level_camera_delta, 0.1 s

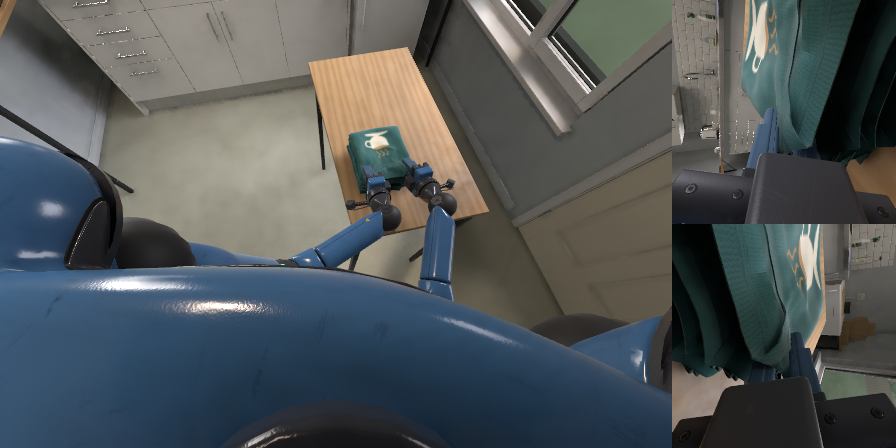R 243 699 494, -25 38 89, -11 -93 36, 15. L 106 699 462, -16 38 91, 7 92 -37, 15. Base. Camera 1620, 0 93 36, 100 0 0

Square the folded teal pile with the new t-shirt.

R499499501500500500509 L499499501500500500505 B500500500
